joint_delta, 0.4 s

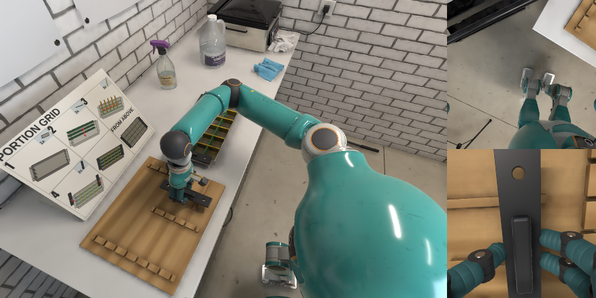R joints 104 65 -57 114 93 -98 0, 476 -153 63, 0 1 -100, 30 96 1, 26, tips 0 -21 145, 12 22 146, -12 22 146. L joints 168 85 -87 105 -46 115 -15, 367 236 355, 0 0 -100, 19 -98 0, 126, tips 0 75 145, 12 -74 147, -12 -74 147. Torso joints 332. Base. Camera 332 183 730, 5 -62 -79, -99 -10 2

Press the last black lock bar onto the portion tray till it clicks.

R516501510494518483500485t500528486i500477491m500477491
